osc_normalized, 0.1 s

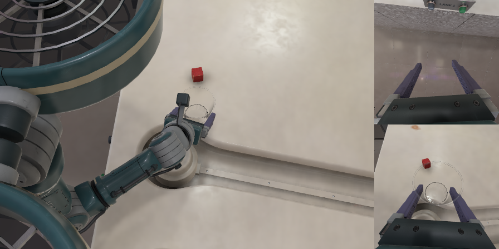R 303 -405 73, 75 -22 -62, -28 -96 0, 70. L 242 13 72, 0 -12 -99, -98 -18 2, 80. Camera -151 -418 829, 48 4 -87, 6 -100 -1

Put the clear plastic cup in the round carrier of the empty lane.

[-0.109, 0.068, -0.018, -0.009, 0.003, 0.079, -0.70, 0.000, 0.000, 0.000, 0.000, 0.000, 0.000, -1.00]
